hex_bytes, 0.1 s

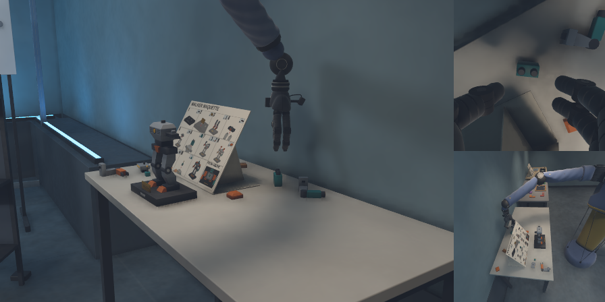R 177 284 1444, -1 100 0, 4 0 -100, 62, tips 0 -43 176, 15 41 178, -15 41 178. Base. Camera 437, 0 21 98, 100 0 0

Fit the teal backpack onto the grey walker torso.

8277DF8C78027F977696F800800800800800800800800800800800800
